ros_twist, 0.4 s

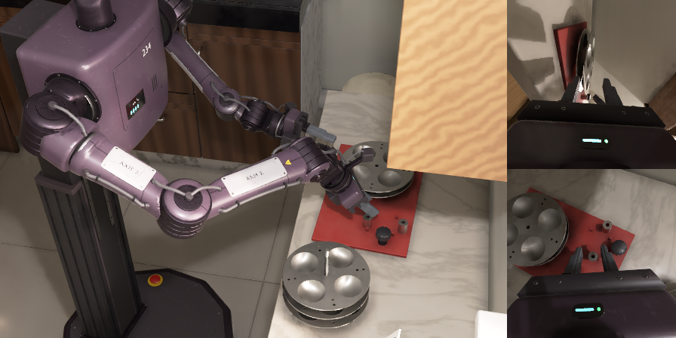R 605 147 75, 46 38 -80, 64 -77 0, 34. L 445 313 64, 99 -2 -14, 14 0 99, 43. Base. Camera 931 -1078 1387, -33 65 -69, 91 41 -4

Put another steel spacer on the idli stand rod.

right_twist: {linear: {x: 0.000, y: -0.005, z: 0.000}, angular: {x: 0.00, y: 0.00, z: 0.00}}
right_gripper: {position: 0.034}
left_twist: {linear: {x: 0.000, y: -0.006, z: 0.000}, angular: {x: 0.00, y: 0.00, z: 0.00}}
left_gripper: {position: 0.043}
cmd_vel: {linear: {x: 0.000, y: 0.000}, angular: {z: 0.000}}
